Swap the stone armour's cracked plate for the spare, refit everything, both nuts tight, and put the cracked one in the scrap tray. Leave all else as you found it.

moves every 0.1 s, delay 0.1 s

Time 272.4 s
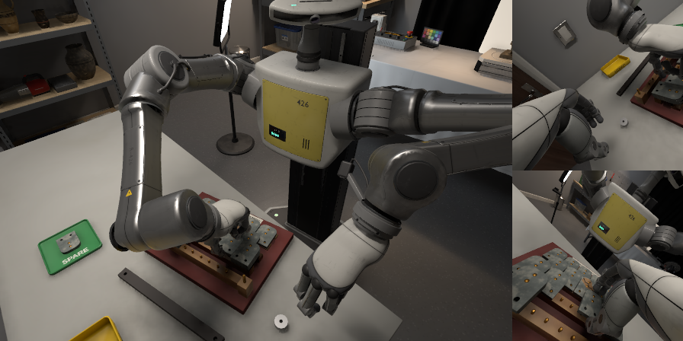C540 R478629352503600504553495585050t513518634i525584635m507584635r490543571e444557403 L522614313500600501578499562035t514475634i525424635m507423635r489457571e629554347

hold
hold
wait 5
R501500502499500501500t500499500i500502500m500501500
R501501503498499502500t500498500m500502500
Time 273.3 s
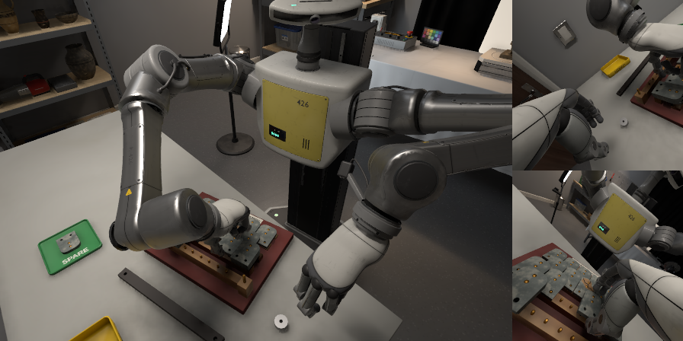C540 R478629352503600504553495585050t513518634i525584635m507584635r490543572e444557403 L522614313500600501578499562035t514475634i525424635m507423635r489457571e629554347

R502501504497499502500t499497500i500504500m500504500
R502501505497499502500t500499500i500501500m500501500
R501501504497499502500t499496500i500504500m500503500
R501501504497499502500
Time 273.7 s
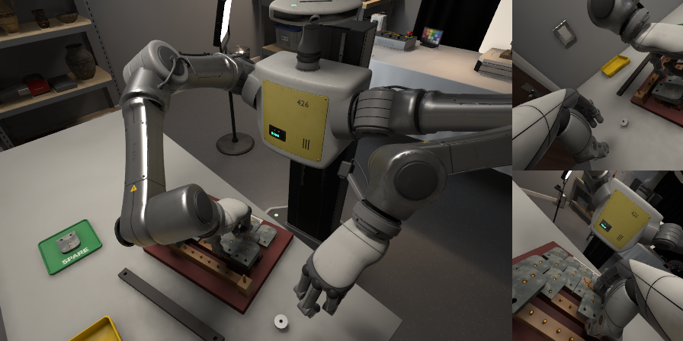C540 R479630353500600500552500586055t513515634i525587635m507587635r490543572e444554405 L522614313500600501578499562035t514475634i525424635m507423635r489457571e629554347

hold
Rm500501500
hold
hold
R500500502
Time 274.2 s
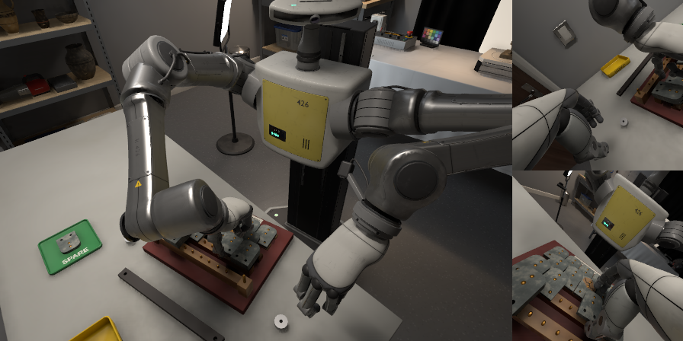C540 R479630353499600498551503586061t512512634i525590635m507589635r490543572e444553405 L522614313500600501578499562035t514475634i525424635m507423635r489457571e629554347

R500502502
R500503502
R499503501
R499503501
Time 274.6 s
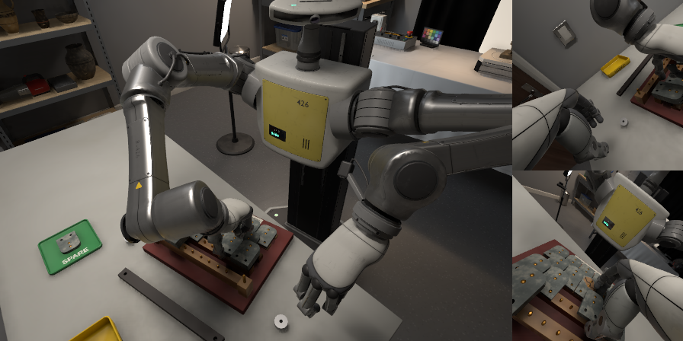C540 R479631353499600498551503586061t512512634i525590635m507589635r490543572e444554405 L522614313500600501578499562035t514475634i525424635m507423635r489457571e629554347

R500502502e504501498
R500502502
R500502502
hold
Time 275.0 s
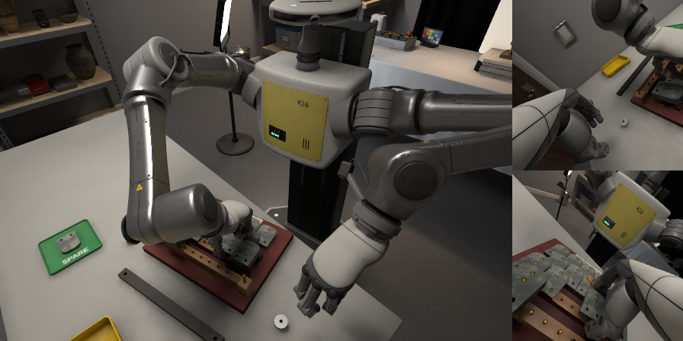C540 R479632353499600498551503586061t512512634i525590635m507589635r490543572e445554405 L522614313500600501578499562035t514475634i525424635m507423635r489457571e629554347

hold
R500500501t500502500i500498500m500499501
Rt501505500i500495500m500495501
Rm500495500
Rt500502500i500499500m500498500
Rt500504500i500499500m500498500r500500497
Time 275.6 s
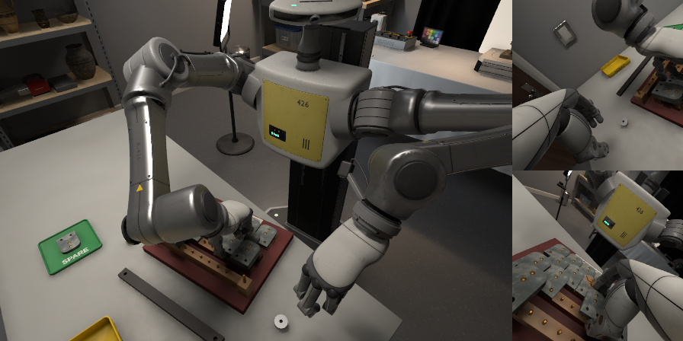C540 R479632353499600498551502586055t513515634i525586635m507586635r490543572e445554405 L522614313500600501578499562035t514475634i525424635m507423635r489457571e629554347

Rm500499500
Ri500497500m500498500r500500497
Rt500504500m500497500r500500497
hold
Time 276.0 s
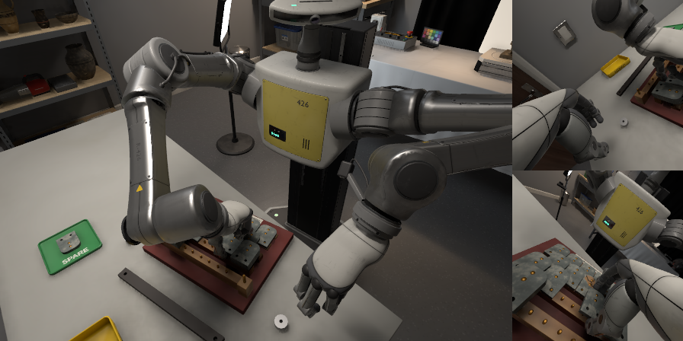C540 R479632353499600498551502586054t513516634i526586635m507586635r490543568e445554405 L522614313500600501578499562035t514475634i525424635m507423635r489457571e629554347

Ri500497500r500501498
Rt500504499
hold
R500501501
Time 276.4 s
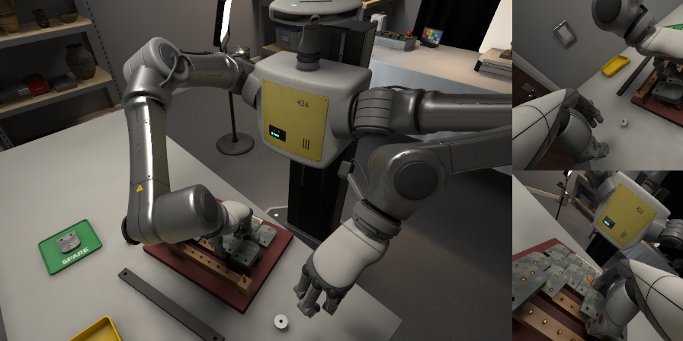C540 R479632353499600498551502586053t513516634i526585636m507586635r490544566e445554405 L522614313500600501578499562035t514475634i525424635m507423635r489457571e629554347

hold
R500502502
R500503502
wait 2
R499501501
R499499501
R500497501
R500496501
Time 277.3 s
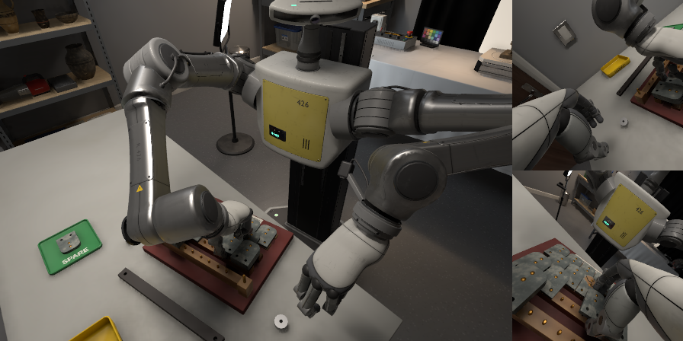C540 R479632353499600498551502586053t513516634i526585636m507585635r490544566e445554405 L522614313500600501578499562035t514475634i525424635m507423635r489457571e629554347

R500495502
R499494502
R500494502
R500494501
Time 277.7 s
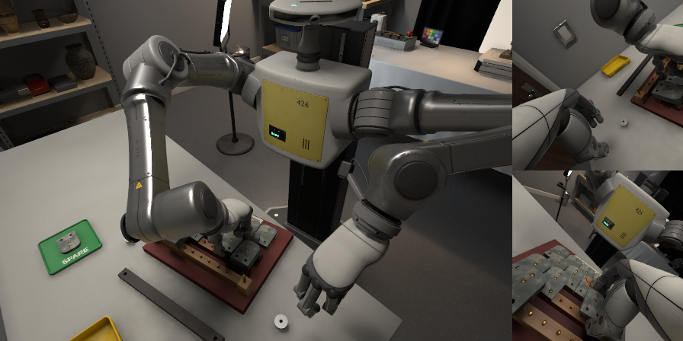C540 R479630353499600498551503586053t513516634i526585636m507585636r490544566e445553405 L522614313500600501578499562035t514475634i525424635m507423635r489457571e629554347

R500495501
R500496501
R500497502
hold
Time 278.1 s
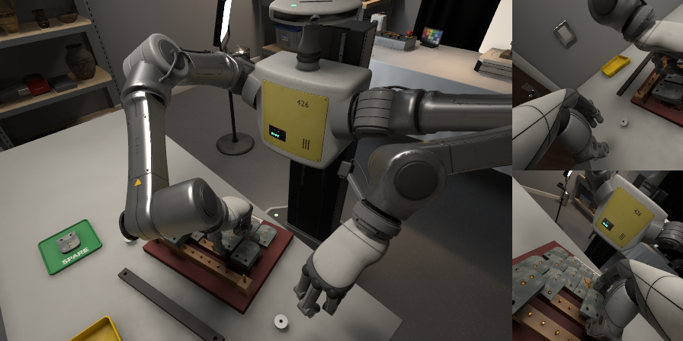C540 R479629353499600498551503586053t513516634i526585636m507585636r490544566e445552405 L522614313500600501578499562035t514475634i525424635m507423635r489457571e629554347

hold
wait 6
R500493501501500499500
R501488499503500498500
R505487495504501497500
